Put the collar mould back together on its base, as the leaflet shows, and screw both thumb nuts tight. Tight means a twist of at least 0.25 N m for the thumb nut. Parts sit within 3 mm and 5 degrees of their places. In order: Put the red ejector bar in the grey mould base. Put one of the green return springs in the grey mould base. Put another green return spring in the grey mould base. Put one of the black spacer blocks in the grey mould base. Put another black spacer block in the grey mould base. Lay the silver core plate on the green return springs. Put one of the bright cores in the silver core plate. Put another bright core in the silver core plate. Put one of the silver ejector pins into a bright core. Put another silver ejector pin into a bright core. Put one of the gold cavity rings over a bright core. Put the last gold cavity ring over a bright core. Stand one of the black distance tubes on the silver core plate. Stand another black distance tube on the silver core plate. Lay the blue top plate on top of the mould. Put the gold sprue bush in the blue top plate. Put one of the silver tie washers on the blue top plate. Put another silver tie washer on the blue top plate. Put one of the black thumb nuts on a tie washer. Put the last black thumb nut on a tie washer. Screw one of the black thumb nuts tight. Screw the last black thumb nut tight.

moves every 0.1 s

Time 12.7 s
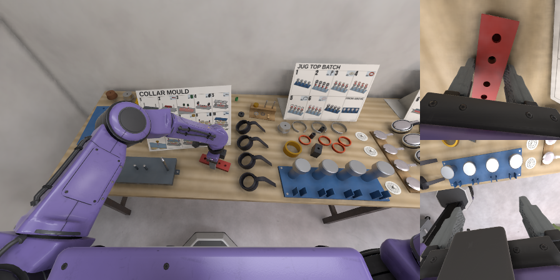C554 R645559326500600500600500501094e580504274 L505675347500600500536500593043e452565313 E500555

L500500500500500500460
L500500500500500500490
L500498500500500500490
L500492500500500500490
L500483500
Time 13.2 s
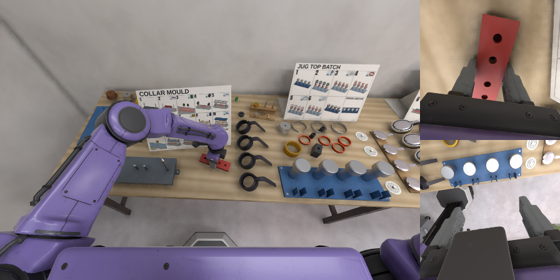C554 R645559326500600500600500501094e580504273 L505674347500600500536500593044e452564313 E500555

L499472500500499500500
L497463499500498500500e488473499
L491453499500496500500e482466498
L484446498500495500500
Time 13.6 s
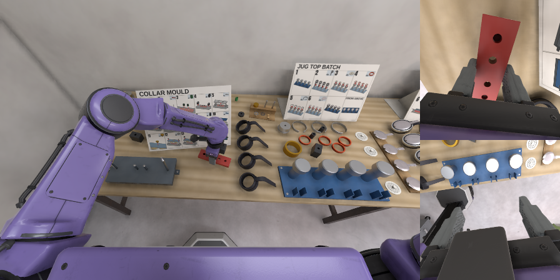C554 R645559326500600500600500501094e579504274 L504662347500600500534500594044e449556313 E500555

L473443496500494500500
L463446495500494500500
L452453493499494500500
L444462492499494500500e449466483
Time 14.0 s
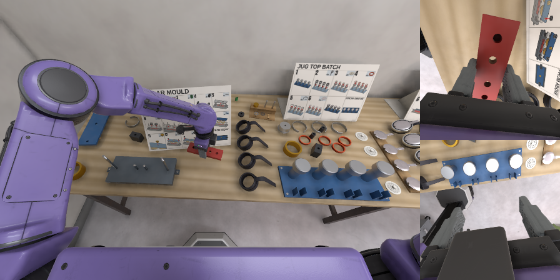C554 R645559326500600500600500501094e580504274 L492644345500600501527499596044e437541309 E500555

L438471492499494500500e446473481
L436479492499494500500e447479480
L440486492499495501500e453485480
L446491492499496501500
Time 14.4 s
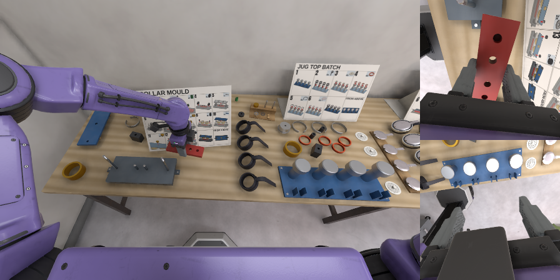C554 R645559326500600500600500501094e580504274 L472638343501600500521500598044e420533302 E500555

L454495493500496501500
L458497495500497500500
L453500494500496500500
L446502493499496500500
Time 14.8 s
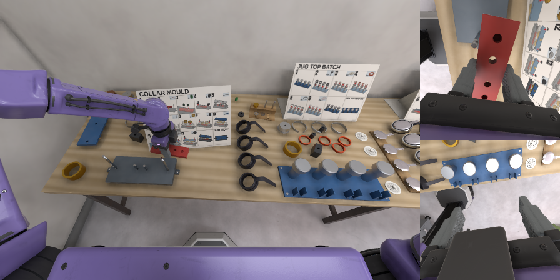C554 R645559326500600500600500501094e579504274 L457637341500600500517499599044e409531296 E500555

L438505492500495501500e459504475
L435509491500494501500
L435516491500494501500
L438523492500494500500
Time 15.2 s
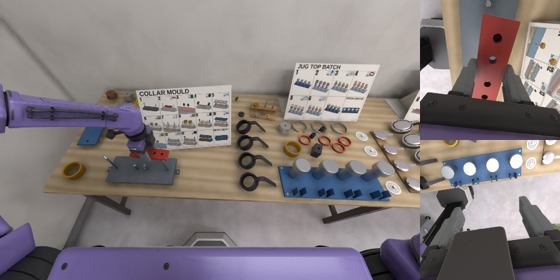C554 R645558326500600500600500501094e580504274 L436640338501600500511499599044e395532288 E500555

L447534493499494500500
L456543494499495501500e483524498
L471544497500495502500e493524508
L483537498e497519509
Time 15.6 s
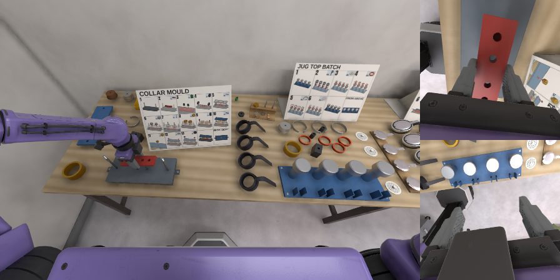C554 R645558326500600500600500501094e580504273 L422653336500600500505500600044e388539285 E500555

L494523499
L499511499
hold
hold
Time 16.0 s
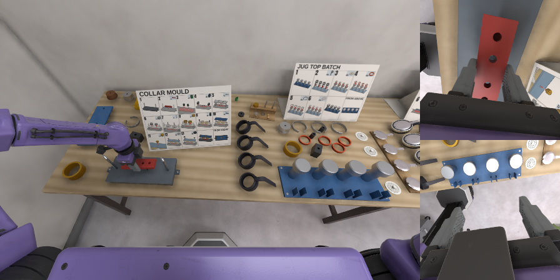C554 R645559326500600500600500501094e580504274 L421658336500600500504500600044e388543288 E500555

hold
hold
hold
L500500499500501502500
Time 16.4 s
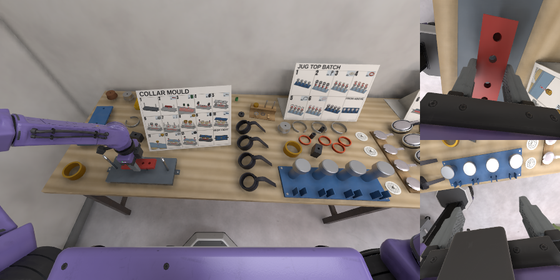C554 R645559326500600500600500501094e580504274 L421658336500600500504500600044e389543288 E500555

L500502499500502503500
L500503499
L500504499
L499505500
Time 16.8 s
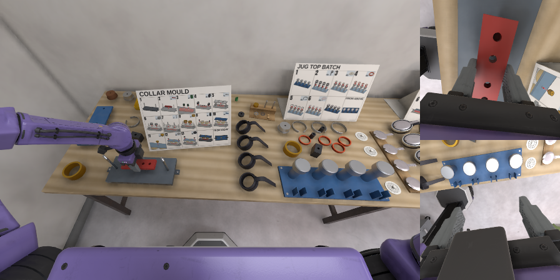C554 R645559326500600500600500501094e580504274 L421659336497600500505500600044e390542289 E500555

L499507500
L499508500
L499509500
L499500500500500499500
